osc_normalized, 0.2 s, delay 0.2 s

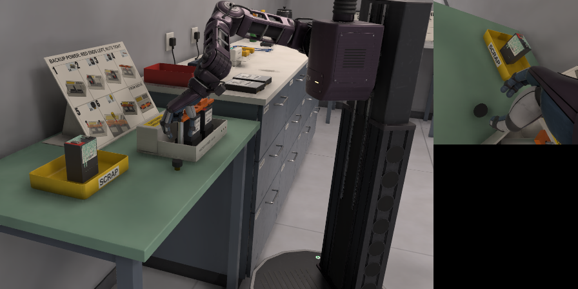R 542 125 105, -1 -1 -100, 100 3 -1, 42, tips 13 12 105, 20 66 105, 5 67 105, -8 34 55, -18 32 50. Base. Camera 677 1200 484, -20 -91 -35, -98 20 4

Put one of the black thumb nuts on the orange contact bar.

[0.003, -0.008, -0.080, 0.000, -0.002, 0.007, -0.03, 0.000, 0.000, 0.000, 0.000, 0.000, 0.000, 0.000, 0.000, 0.000, 0.000, 0.000, 0.000, 0.000, 0.000, 0.000, 0.000, 0.000, 0.000]
